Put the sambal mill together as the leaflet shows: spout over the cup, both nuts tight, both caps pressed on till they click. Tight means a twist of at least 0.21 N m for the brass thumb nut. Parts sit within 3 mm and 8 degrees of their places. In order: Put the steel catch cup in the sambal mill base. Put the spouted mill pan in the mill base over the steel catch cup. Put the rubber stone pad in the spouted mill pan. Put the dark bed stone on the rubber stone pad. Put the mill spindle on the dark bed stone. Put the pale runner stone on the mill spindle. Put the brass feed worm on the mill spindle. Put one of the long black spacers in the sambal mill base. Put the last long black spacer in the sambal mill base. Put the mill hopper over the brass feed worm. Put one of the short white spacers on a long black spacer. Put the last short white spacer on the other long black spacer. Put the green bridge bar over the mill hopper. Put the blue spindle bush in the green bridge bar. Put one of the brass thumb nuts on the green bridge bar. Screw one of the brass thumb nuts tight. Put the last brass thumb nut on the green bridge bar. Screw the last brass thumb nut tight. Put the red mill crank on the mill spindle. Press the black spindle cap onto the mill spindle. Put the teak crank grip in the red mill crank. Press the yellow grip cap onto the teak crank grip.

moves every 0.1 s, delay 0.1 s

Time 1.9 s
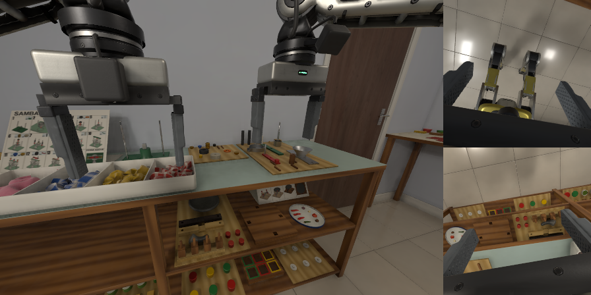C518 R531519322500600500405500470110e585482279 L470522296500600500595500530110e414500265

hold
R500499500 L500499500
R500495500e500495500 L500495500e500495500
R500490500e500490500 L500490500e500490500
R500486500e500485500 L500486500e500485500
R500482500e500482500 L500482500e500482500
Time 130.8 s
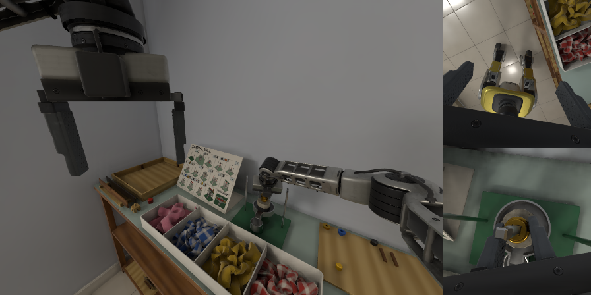C518 R547603394511587549598500478030e587545313 L470521296500600500595500531110e415499265

hold
hold
hold
R500493500
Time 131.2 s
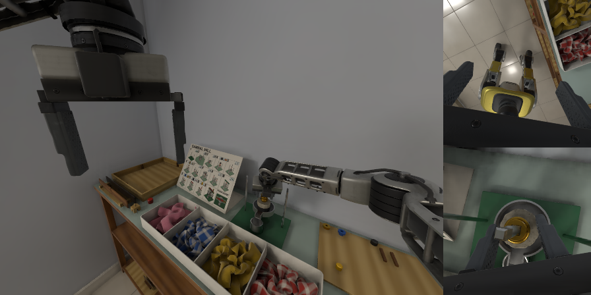C518 R547603394511587549598500478048e587545313 L470521296500600500595500531110e415499265

R500482500
R500469500500501500500e502485500
R500457500501504499500e499479500
R500450500501507499500
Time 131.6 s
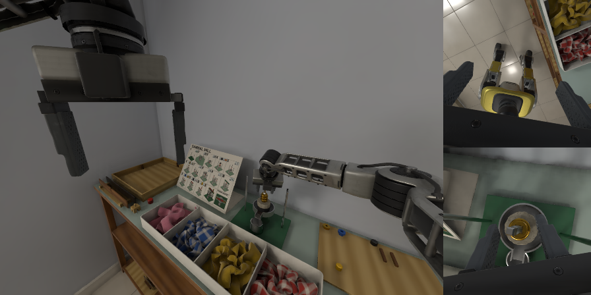C518 R547594394511587549597500476048e588542312 L470521296500600500595500530110e414499265

R499448500501509500500
R506455497501510500500
R521471491501510499500
R535487485501510499490
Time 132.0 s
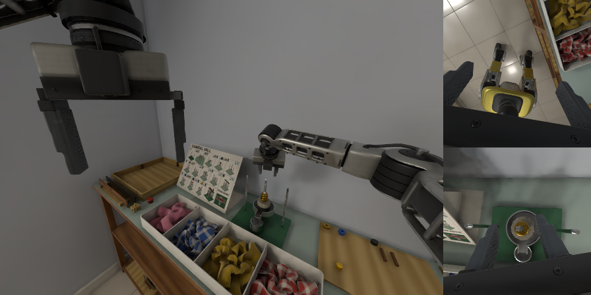C518 R550572393519586548593500463048e586533313 L470521296500600500595500531110e415499265

R544501480501510500500
R548508478501510500500
R548509478501510499500
R548509478500510499500
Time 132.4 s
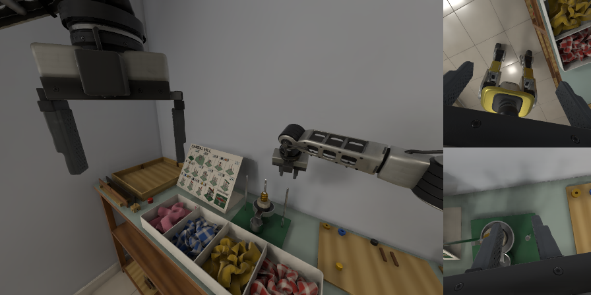C518 R569573385526585546586501450038e598533305 L470521296500600500595500530110e415499265

R548509478500510499500
R548509478501510499500
R548510478501510499500
R547510479500510499500
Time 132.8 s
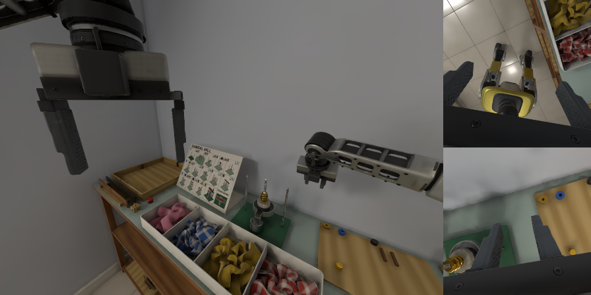C518 R591577375534584543578500437038e611537293 L470521296500600500595500530110e415499265

R547510479500510499500
R548511479501510499500
R548511479501510499500
R548511479500510499500
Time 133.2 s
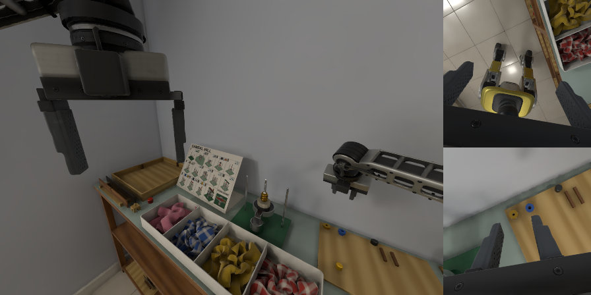C518 R612581366542583538567500426038e619540281 L470521296500600500595500531110e415499265

R548511479500510499500
R548510479501510499500
R547510479501509499500
R547511479500509499500
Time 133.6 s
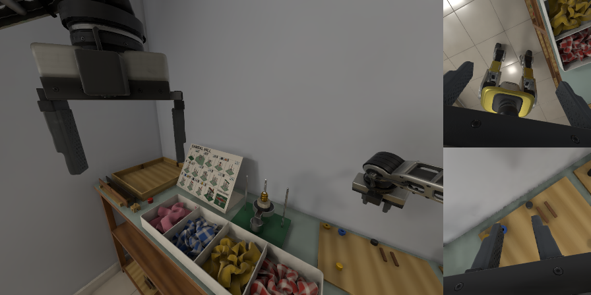C518 R634586356548582532555500416038e624541270 L470521296500600500595500531110e415499265

R547511479500510499500
R547511478501510499500e503504485 Le500500501
R547511478501510498500e502506486
R547511478501510498500e502503490
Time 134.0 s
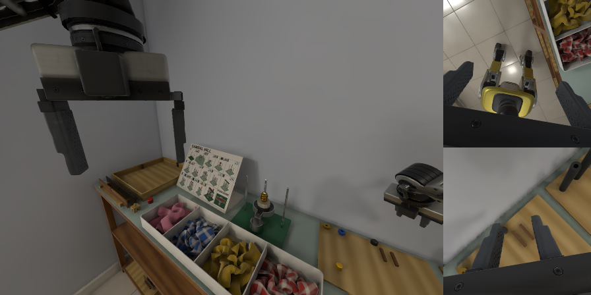C518 R655591347553581525542500409038e626543262 L470521296500600500595500530110e415499265

R547511477500510499500
R546511478500510499500
R545510479500509499500
R539508482500508499500
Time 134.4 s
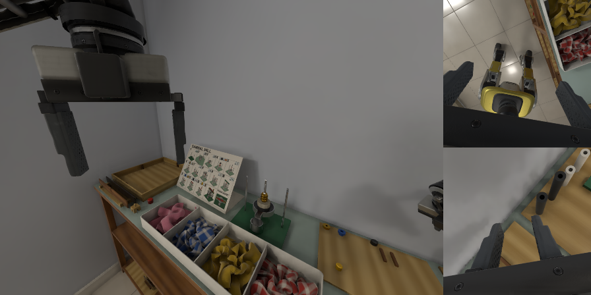C518 R676597337558580516527500404038e626544259 L470521296500600500595500531110e414499265

R531507486501506499500
R523505489500505499500
R516503492500504499500
R509501496
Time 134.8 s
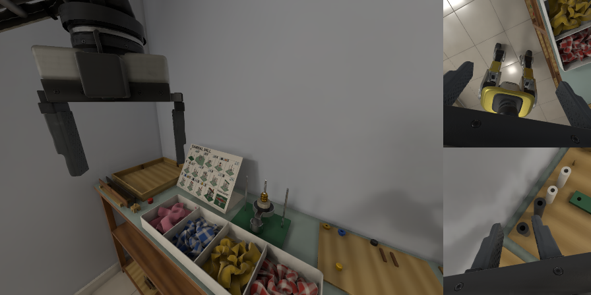C518 R689599332560579511518500402038e626543261 L470521296500600500595500531110e414499265

R504501498
hold
R500500500
hold
R499505500
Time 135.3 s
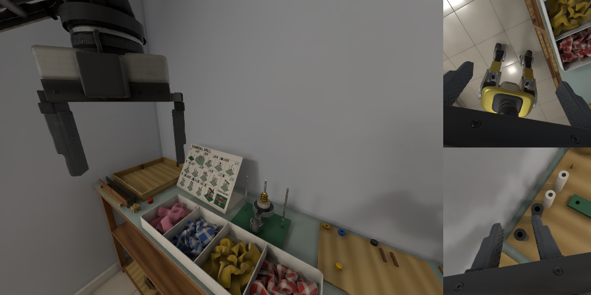C518 R691600331561579511518500402038e626543261 L470521296500600500595500531110e414499265

R498516501
R497523502
R498524501
R499521500
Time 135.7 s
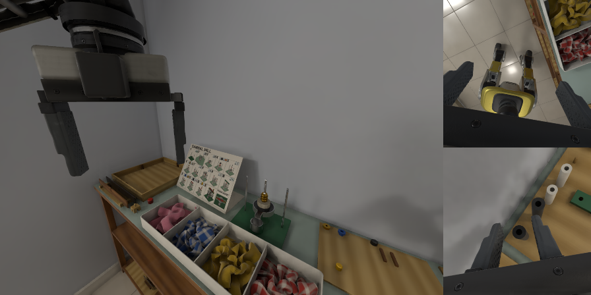C518 R690606331561579511518500402038e626543263 L470521296500600500595500530110e415499265

R500516500
R500512500
R500508500
R500505500
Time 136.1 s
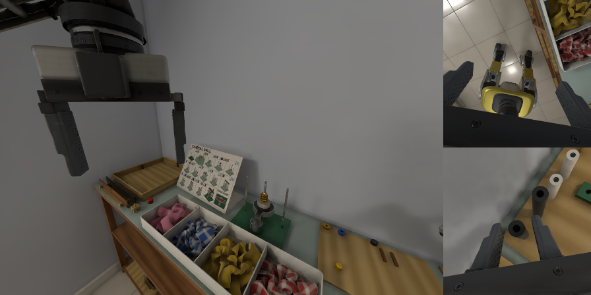C518 R690613331561579511518500402038e625543266 L470521296500600500595500530110e415499265

hold
hold
hold
R500500500500500500462
hold
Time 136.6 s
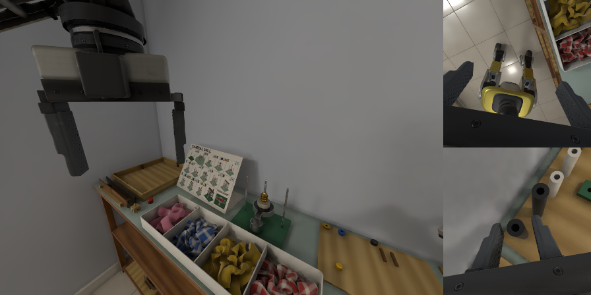C518 R690615331561579511518500402038e625543267 L470521296500600500595500531110e415499265

hold
hold
R500494500
R500483500
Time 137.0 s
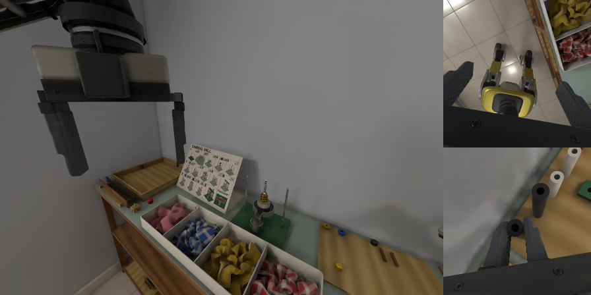C518 R690615331561579511518500402019e625543267 L470521296500600500595500531110e415499265

R495472502500499500500e503501486
R486465504500497500500e504503481
R474467509500495500500
R462476514500494500500
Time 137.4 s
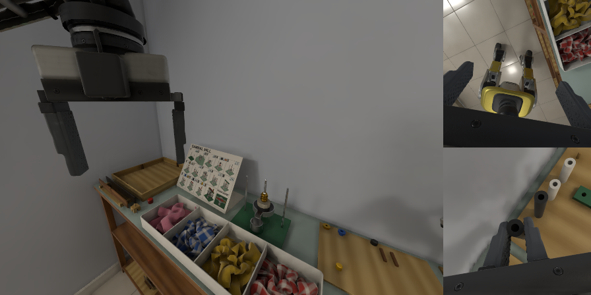C518 R687604332560579512520500402019e626544261 L470521296500600500595500531110e415499265

R455483517500494499500
R453485517500493500500
R453485515500493500500
R453486515500493500500
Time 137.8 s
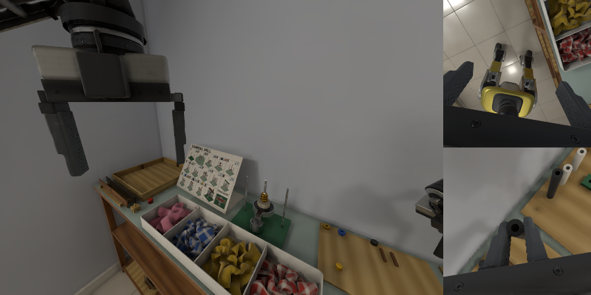C518 R668594339559578518529500404019e627543257 L470521296500600500595500531110e415499265

R452486516499493500500
R451486517499493501500
R451485518500493501500
R451485518500494500500
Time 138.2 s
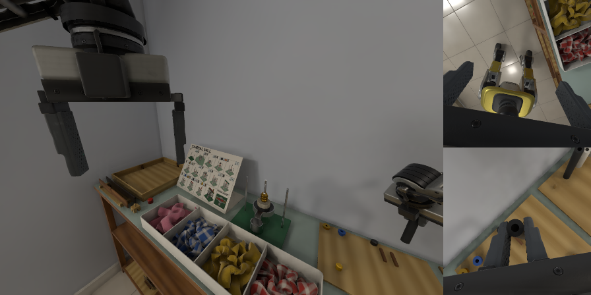C518 R647588345557579524540500408019e626542261 L470521296500600500595500531110e415499265

R451485517500494500500
R452485517500493500500
R453485517500493500500
R453485517500493500500
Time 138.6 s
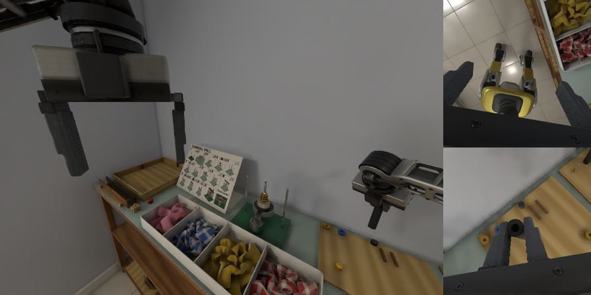C518 R625581353554578530549500413019e624541270 L470521296500600500595500531110e415499265

R453484517500493501500
R452484516500493501500
R452485516500493500500e483490530 Le500501500
R453485517500494500500
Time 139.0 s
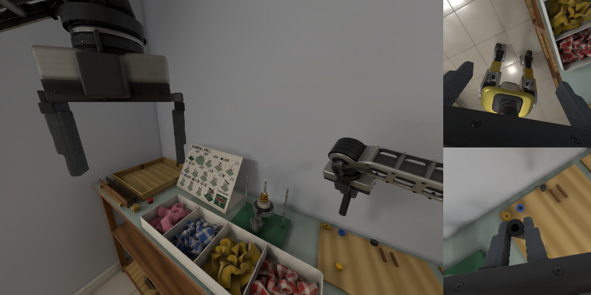C518 R604574360550579536558500418019e618539282 L470521296500600500595500531110e415499265

R453483517500494500500
R452485516500493500500
R453486517500493500500
R455486516500493500500
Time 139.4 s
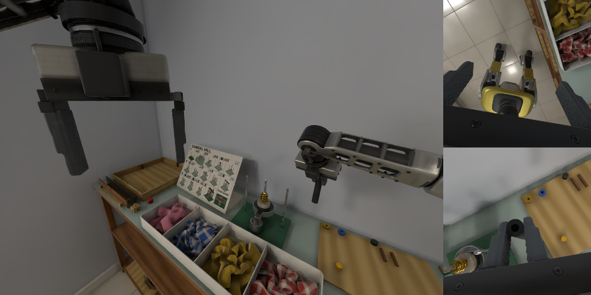C518 R583566367547579541566500425019e609534296 L470521296500600500595500531110e415499265

R461487514500494500500
R469489510500495500500
R476492507
R483495506501498500500
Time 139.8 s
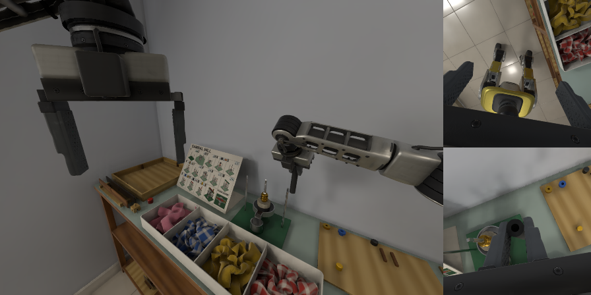C518 R565561373543579544572500431019e598531305 L470521296500600500595500530110e415499265

R490497504501498500500
R496498501
R499499500
hold
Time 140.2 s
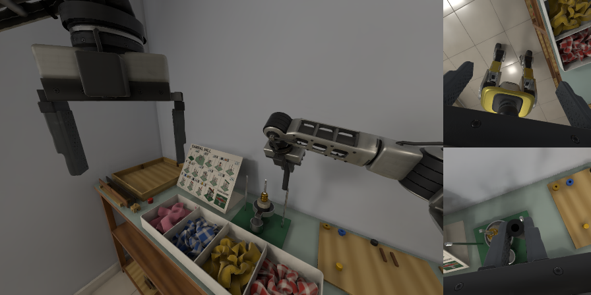C518 R560559374542578546574500432019e594530308 L470521296500600500595500530110e415499265

hold
R508500507e502497498
R515500514
R515501515
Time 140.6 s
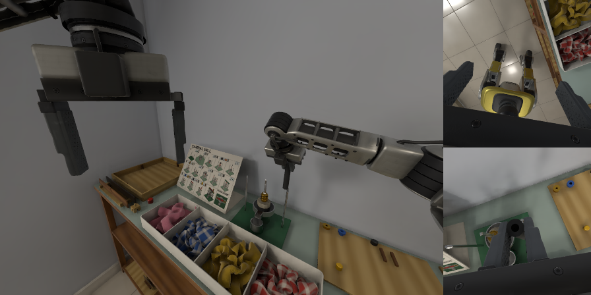C518 R562559377542578546574500432019e594529307 L470521296500600500595500530110e415499265

R512503513
R507506508
R503508503
R501507501
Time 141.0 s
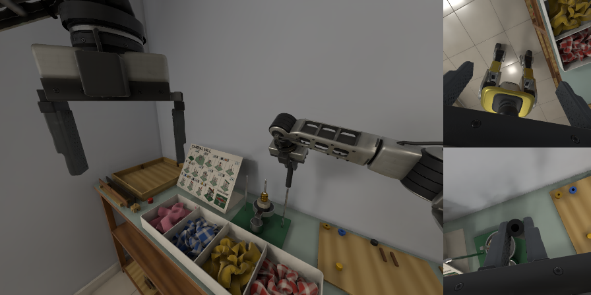C518 R566561381542578546574500432019e595530307 L470521296500600500595500531110e415499265

R501505500
R501503500
R500502500
hold
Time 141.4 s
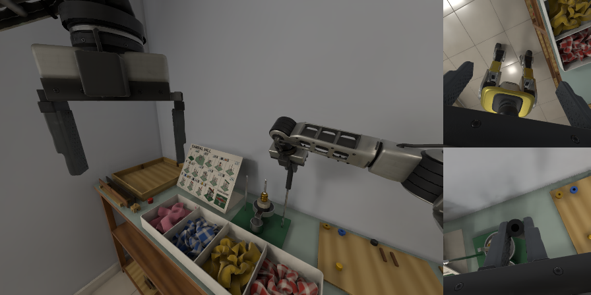C518 R567563381542578546574500432019e595531307 L470521296500600500595500531110e415499265

R499501501
R499501500
R500500498
R501500499
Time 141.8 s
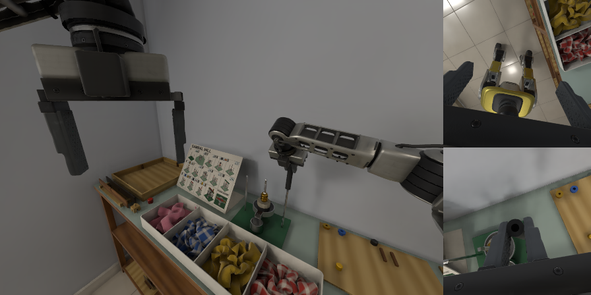C518 R566564381542578546574500432019e595531307 L470521296500600500595500531110e415499265

R501501501
R500502501
R500503500
R500502500
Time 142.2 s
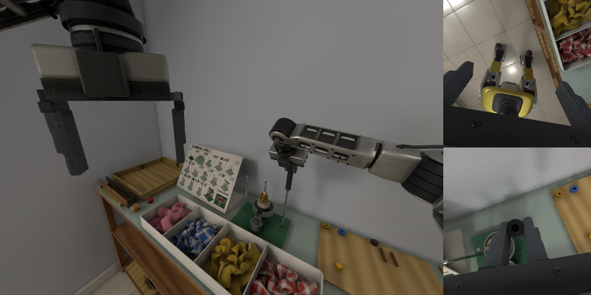C518 R567564381542578546574500432019e595531307 L470521296500600500595500531110e415499265

R500501500
hold
hold
R500504500
R500508500
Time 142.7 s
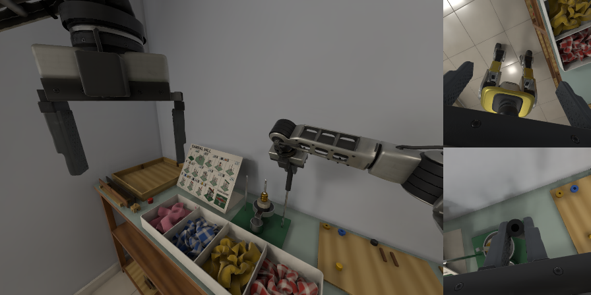C518 R567565381542578546574500432019e595532307 L470521296500600500595500530110e415499265

R500508500
R500506500
R502504500
R503503500
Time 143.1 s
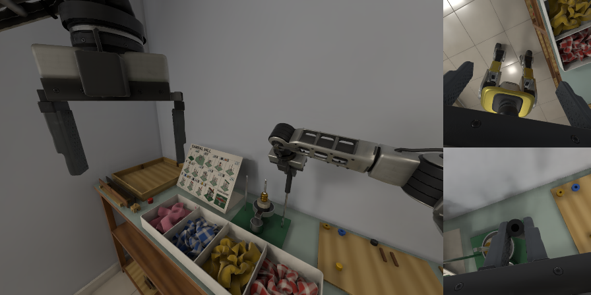C518 R567567381542578546574500432019e596533307 L470521296500600500595500531110e415499265

R503503501499500500500
hold
R499503500
R495504499
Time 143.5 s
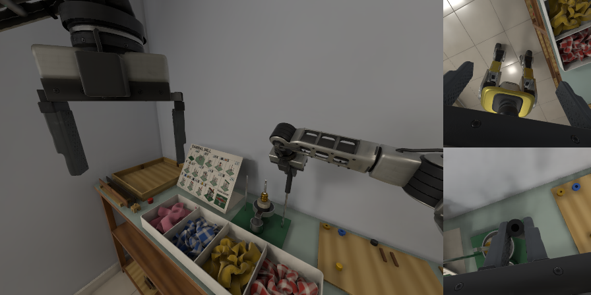C518 R567567382541579546574501433019e596533307 L470521296500600500595500530110e415499265

hold
hold
R500505500
R502506501
